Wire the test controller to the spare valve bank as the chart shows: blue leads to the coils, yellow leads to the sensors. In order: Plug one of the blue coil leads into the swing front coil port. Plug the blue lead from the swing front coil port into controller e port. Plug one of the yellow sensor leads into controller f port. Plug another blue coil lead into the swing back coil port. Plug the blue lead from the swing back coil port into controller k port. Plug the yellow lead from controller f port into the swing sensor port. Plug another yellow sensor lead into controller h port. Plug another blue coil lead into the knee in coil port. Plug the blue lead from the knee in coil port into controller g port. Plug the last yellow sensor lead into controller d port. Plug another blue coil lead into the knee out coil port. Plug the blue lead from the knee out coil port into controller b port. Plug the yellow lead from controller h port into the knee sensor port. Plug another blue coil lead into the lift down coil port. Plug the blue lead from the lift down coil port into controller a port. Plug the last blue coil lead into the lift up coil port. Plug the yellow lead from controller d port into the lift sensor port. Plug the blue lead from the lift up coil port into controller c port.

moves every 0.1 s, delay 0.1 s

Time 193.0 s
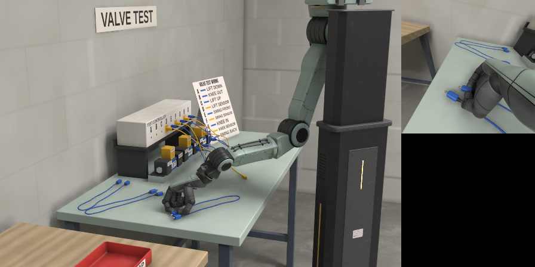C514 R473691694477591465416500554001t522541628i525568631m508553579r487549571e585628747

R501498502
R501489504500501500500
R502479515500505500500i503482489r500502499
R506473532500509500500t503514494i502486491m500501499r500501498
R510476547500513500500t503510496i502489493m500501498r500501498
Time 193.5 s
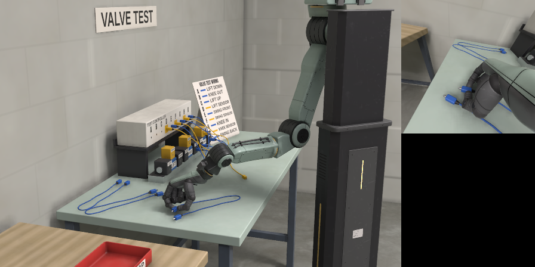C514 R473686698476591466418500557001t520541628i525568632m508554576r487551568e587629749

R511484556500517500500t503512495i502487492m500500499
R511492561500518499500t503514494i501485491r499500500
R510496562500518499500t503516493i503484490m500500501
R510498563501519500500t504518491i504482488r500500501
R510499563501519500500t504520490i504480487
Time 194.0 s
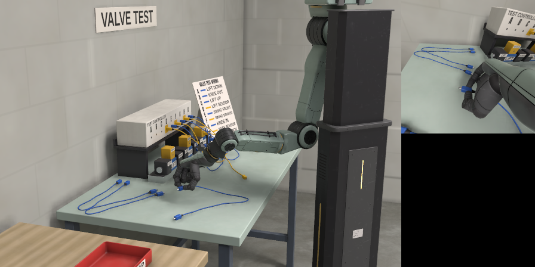C514 R479678728467591473439501579001t520541628i525568632m508554575r486552566e597633758

R510499563501519499500
R510499563501519499500
R510499563501519499500
R511499563501519500500
R512499562501520500500
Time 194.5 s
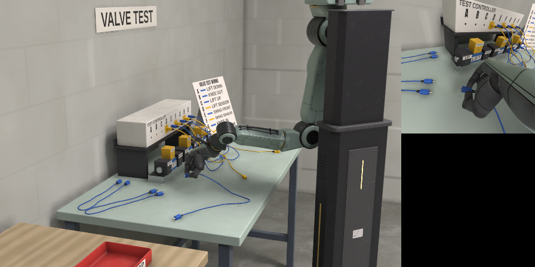C514 R484677764461591486470501595001t520541628i524568632m508555575r486552567e603634764

R514499562502520499500
R515499561502520499500
R516500561501520500500
R515501561501520500500
R513502561501520499500
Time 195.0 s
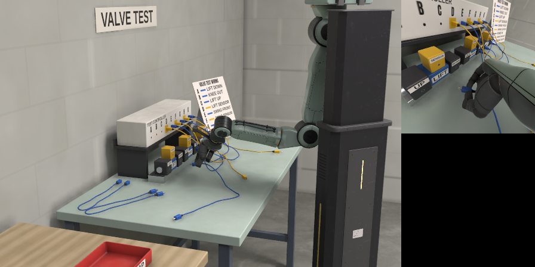C514 R492676798459591502507501600001t520541628i524568632m508555576r486552567e603634767

R507503556501518499500
R499504547501515500500
R492504534501510500500
R489504520501505499500
R491503509
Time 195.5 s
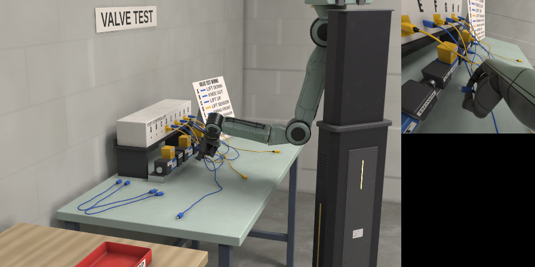C514 R494678826461591513535501594001t520541628i524568632m508555576r486552567e593632771

R496501503501501500500
Rt505518491i504481488
Rt504514493i503485491m500500499r500500499
Rt503510496i502489494r500501499
hold
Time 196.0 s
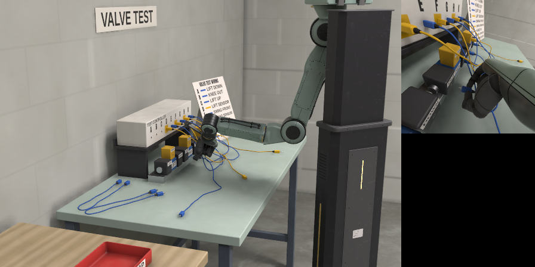C514 R492679829462591515537500593001t520541629i524568632m508555575r486552567e590631772

hold
R494499501499506498500m500500501r500499501
R490497502499512496500
R490497502499509496500t503511495i503488493
R493500501t503513494i503487492
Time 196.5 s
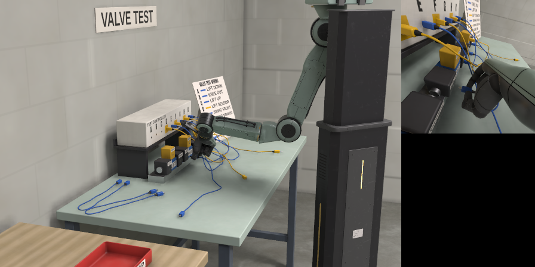C514 R490678829466592518545500589001t521541629i524568632m508555575r486552567e583629773

R495500502t503512495i502487493
R495499502t502510496i500489494
R494499502
R494500502
R495499502t502511495
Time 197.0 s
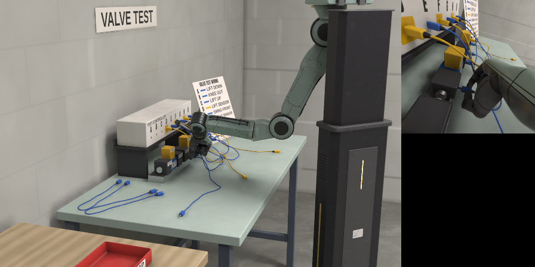C514 R487678830468593518548499588002t521541629i524568632m508555576r486552567e578627774

Rt503513494i503487492
Rt504515493i503485491
Rt504517492i503483490
Rt504518491i502481488
Rt504520490i502480487
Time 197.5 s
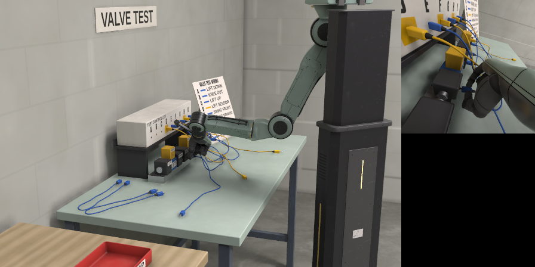C514 R486678831468593518548499588001t520541629i527568632m508555576r486552567e577627775

hold
hold
hold
R498501500501501503500
R497502500502501505500
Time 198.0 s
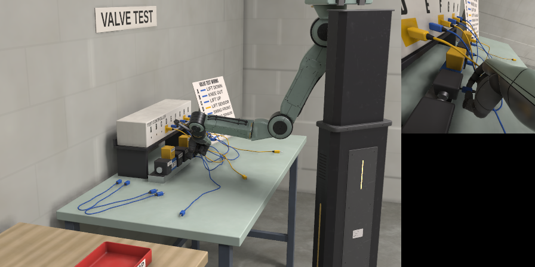C514 R486678831468593518548499588001t519542629i525568632m508555576r486552567e577627775

R494501499
R492499500
R491500500500500501500
R491501500
R492500501
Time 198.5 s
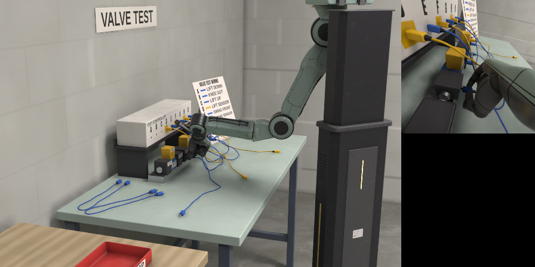C514 R485679831464591520549500587001t518542628i524569632m508555576r486552567e578627774

R493499503
R493498503
R494498502
R494497501
R494497500
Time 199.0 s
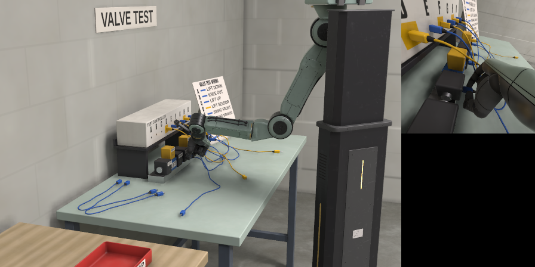C514 R484678831464591520549500587000t518542628i524569633m508555576r486552567e577627775

R493498500
R492499500
hold
hold
hold
R497500501t507517491i504481487m500499501r500500501
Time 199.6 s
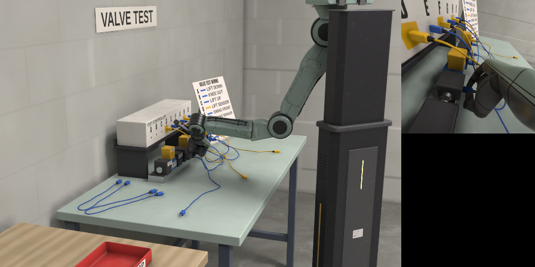C514 R484678831464591520549500587000t518542628i524569633m508555576r486552567e576627775

R501500500t506508496i502492493m500499506r500498505
R502500500t505497499i500504497m500498509r500497508
Rt504493500i499509498m500500507r500499507
R502497499t502492501i498509499m500500507r500499507
R503495498m500500506r500499505
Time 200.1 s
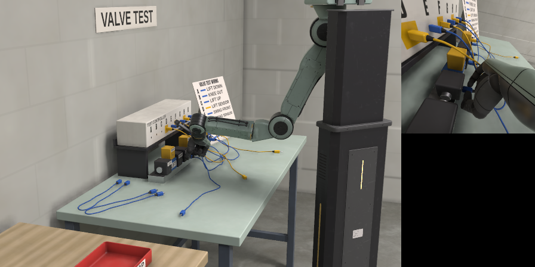C514 R484678831464591520549500587008t522537628i524575630m508553584r486549575e578627774

R504491496t500499500i500501500
R506487494
R508486493t500501500
R510487492
R509490494
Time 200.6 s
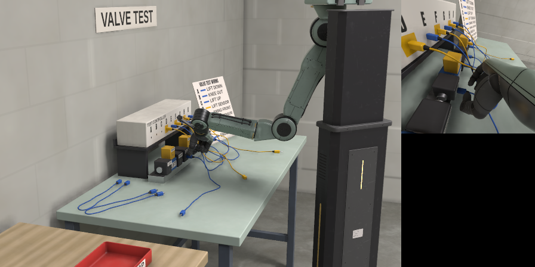C514 R487672828464591520549500587011t522535628i524578630m508553590r486548580e581628773

R507494496
R504497498
R501499499
hold
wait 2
R504494495500499500500
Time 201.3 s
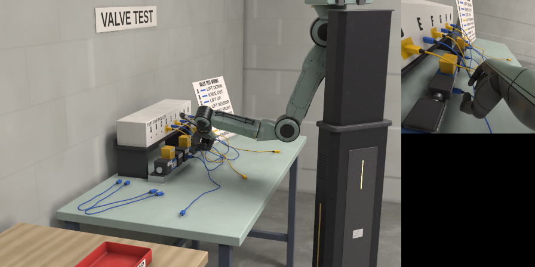C514 R490670826464591520549500587011t522535629i524578630m508553590r486548580e584630772

R507489487500496500500
R507491472500489500500
R505497458500482500500
R501502450500479500500
R497507446500477500500
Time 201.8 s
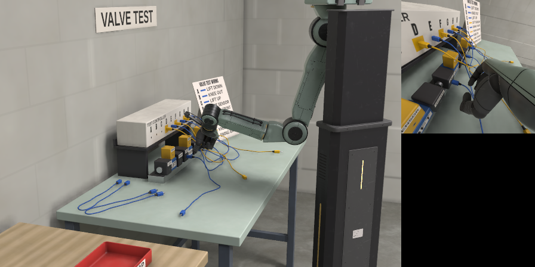C514 R492666814461591514534500594011t522535629i524578630m508553590r486548580e592632769

R495510445500476500500
R495511445499476500500
R495510445499476501500
R496510444499475501500
R497508444499475500500
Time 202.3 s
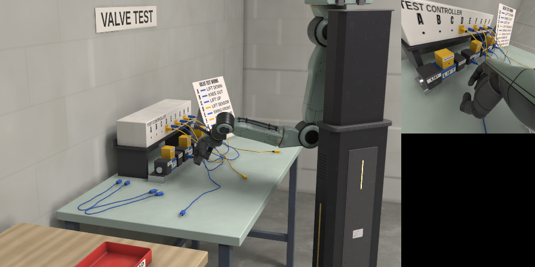C514 R490671783459591497490499600011t522535629i524578630m508553590r486548580e605634765

R496506444499476500500
R496506444499476500500
R496505444499475501500
R496503444498475501500
R497502444498475500500
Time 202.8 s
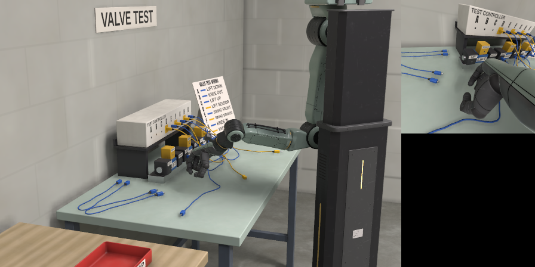C514 R488675751465591479446499584011t522535629i524578630m508553590r486548580e610635765

R496501444499475500500
R495501445499475500500
R495502445499476500500
R495504447499477500500
R495508454499481500500
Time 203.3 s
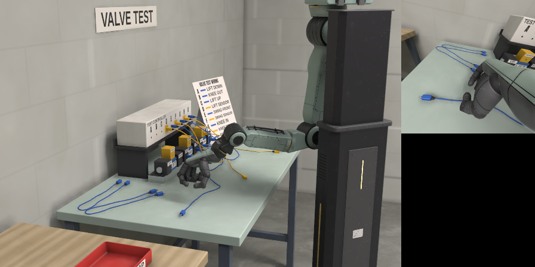C514 R486676719479591465414500551011t522535629i524578630m508553590r486548580e605634762

R495512464498486500500
R496513476498491500500
R497511487499496500500
R499506495
hold
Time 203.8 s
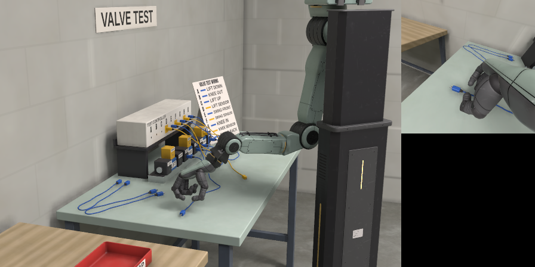C514 R485682702488591460404500530011t522535629i524578630m508553590r486548580e599633758

R500500500
hold
hold
hold
R496503495500499500500
R492506490500498500500
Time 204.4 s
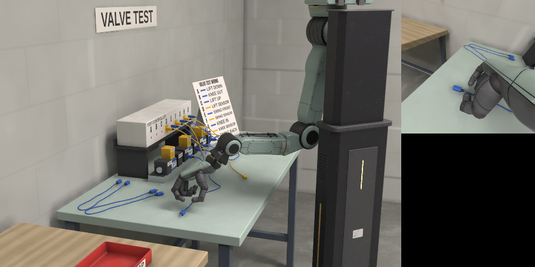C514 R484682701488591460404500530011t522535629i524578630m508553590r486548580e599633758

R491508487
R491511488500499500500
R493512491
R496512495499499501500
R499511498
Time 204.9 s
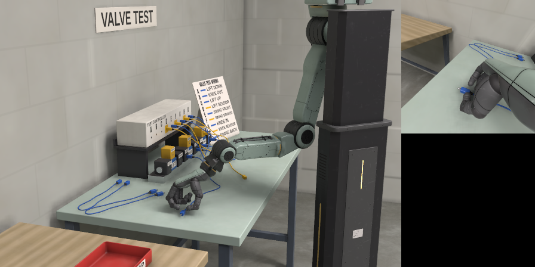C514 R480688695489591460404500527011t522535629i524578630m508553590r486548580e593631754

R500510499500500500500
R500506500
hold
hold
Rt499499501
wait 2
Rt499502501i500497501
Rt499504501i500496501
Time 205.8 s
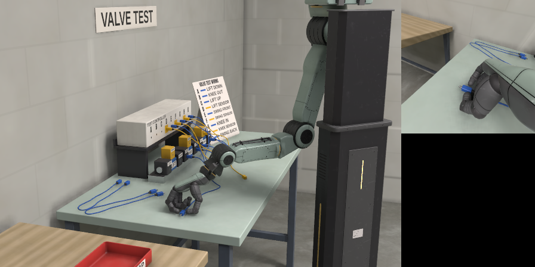C514 R479691695489591459404500527011t523536628i524578630m508553590r486548580e592631754

Ri500495500
Ri500495500
Ri500495500
Rt499502500i500495500
Ri500498500
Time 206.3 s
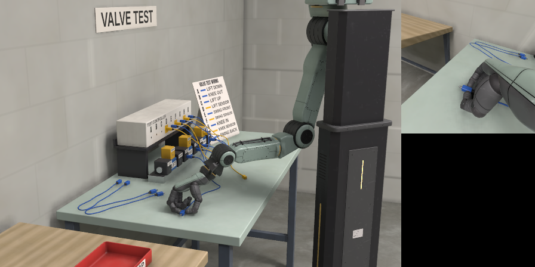C514 R479691695489591459404500527003t523539629i524571631m508553590r486548580e592631754

Rt500504498i501494497m500500498r500501499
R501503500t501511494i503488493m500499496r500500497
Rt502516491i504483489r500500496
Ri503484490m500500496
Rt502517492i503482490m500500496r500500497
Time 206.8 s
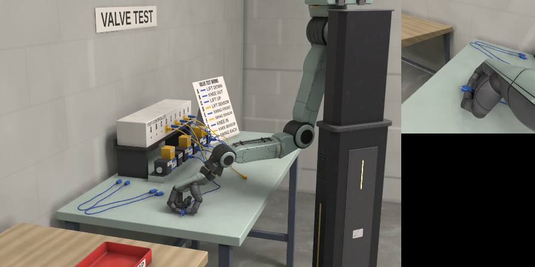C514 R479691695489591459404500527001t523540627i524569630m508552586r486548576e592631754

Rm500500496r500500497
Rm500500496r500501497
Rm500500496r500501497
hold
Rm500501497r500501497
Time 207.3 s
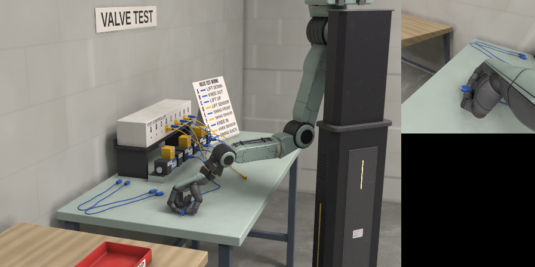C514 R479691695489591459404500527001t523540628i525568631m508552579r486549571e592631754

R500498501
R500489503500501500500
R499478512500505500500t502516492i503484490m500501498r500501498
R498471527500512500500t501512495i502488493r500501498
R497473541500518500500t501509496i502491495m500501498r500501498
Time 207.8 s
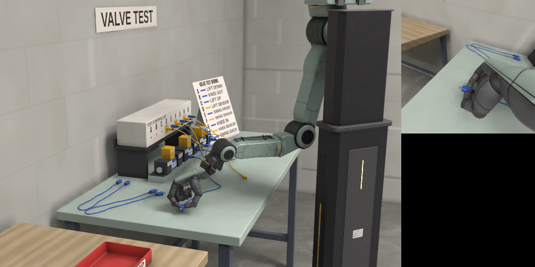C514 R479684699486591460405500532002t523540628i524568631m508554576r486551568e593632755

R496480551500521500500t501510496i502489494r500501499
R494485554500523500500t502512494i502488492
R493487556501524500500t502514493i503486491m500500501
R492487556501524500500t502516492i503484490
R492486555501524499500t502517492i502483489
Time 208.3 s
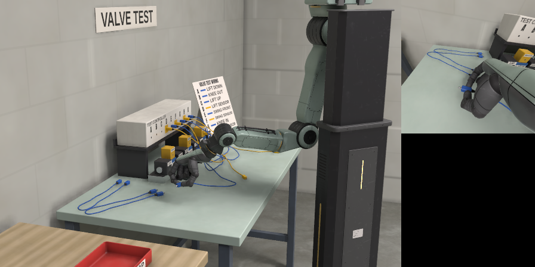C514 R476674728471590468427500568001t523541628i528568631m508554575r486552567e597633759

R492484555501524499500r500500501
R491482555501524500500
R491481554501524500500t503518491
R492480554501524499500
R492479554501524499500
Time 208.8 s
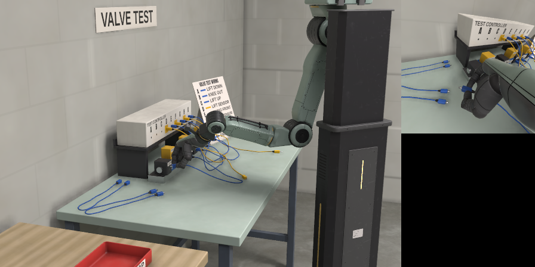C514 R471664758460590484464501593002t522541628i524568631m508554576r486552568e591632760

R493479554501524500500
R494479555501524500500
R495480555501524499500
R494481554501523499500
R491483554501523499500
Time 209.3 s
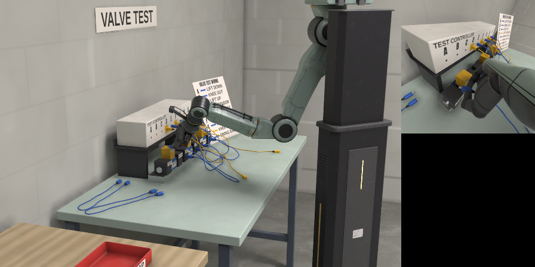C514 R468653789458591502508501600002t522541628i524568631m508554576r486552568e577627763

R488487549501520500500
R484491541501515500500
R483496529501510499500
R485499516501505500500
R490501507
